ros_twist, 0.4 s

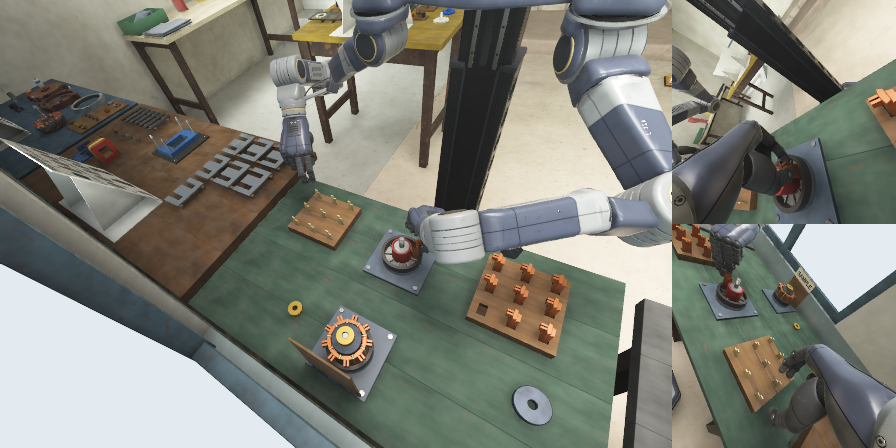R 345 -296 928, 0 0 -100, 87 50 0, 52, tips 15 14 124, 24 81 126, 6 80 125, -10 40 66, -21 39 59. L 409 45 878, 5 -25 -97, 94 34 -4, 0, tips 15 -37 124, 16 -57 125, 7 -45 63, -10 -43 56, -22 -42 51. Base. Camera 780 165 1441, -46 -45 -77, -53 83 -17

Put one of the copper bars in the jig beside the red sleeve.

right_twist: {linear: {x: 0.000, y: 0.000, z: 0.000}, angular: {x: 0.00, y: 0.00, z: 0.00}}
right_gripper: {position: 0.052}
right_thumb: {thumb_x: 0.000, thumb_y: 0.000, thumb_z: 0.000}
right_index: {index_x: 0.000, index_y: 0.000, index_z: 0.000}
right_middle: {middle_x: 0.000, middle_y: 0.000, middle_z: 0.000}
right_ring: {ring_x: 0.000, ring_y: 0.000, ring_z: 0.000}
right_little: {little_x: 0.000, little_y: 0.000, little_z: 0.000}
left_twist: {linear: {x: -0.001, y: 0.000, z: -0.012}, angular: {x: 0.00, y: 0.00, z: 0.00}}
left_gripper: {position: 0.000}
left_thumb: {thumb_x: 0.000, thumb_y: 0.000, thumb_z: 0.000}
left_index: {index_x: 0.000, index_y: 0.000, index_z: 0.000}
left_middle: {middle_x: 0.000, middle_y: 0.000, middle_z: 0.000}
left_ring: {ring_x: 0.000, ring_y: 0.000, ring_z: 0.000}
left_little: {little_x: 0.000, little_y: 0.000, little_z: 0.000}
cmd_vel: {linear: {x: 0.000, y: 0.000}, angular: {z: 0.000}}
